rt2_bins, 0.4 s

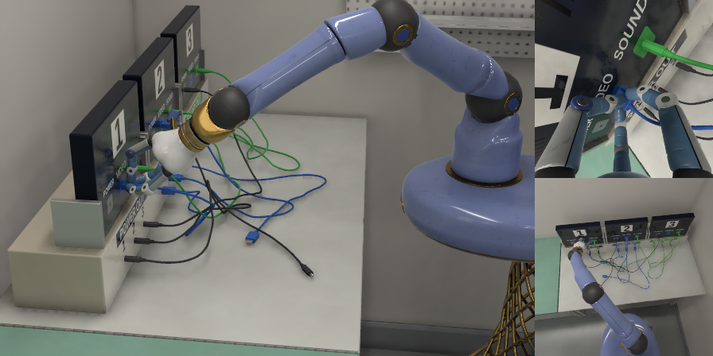R 746 276 977, 75 -7 -66, -65 6 -76, 9, tips 0 -6 140, 15 3 144, -16 2 144. Base. Camera 337 1647 1645, 10 -90 -42, -99 -12 1

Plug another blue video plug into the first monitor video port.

0 128 128 128 128 128 128 254 128 124 130 144 132 137 113 132 137 128 128 128
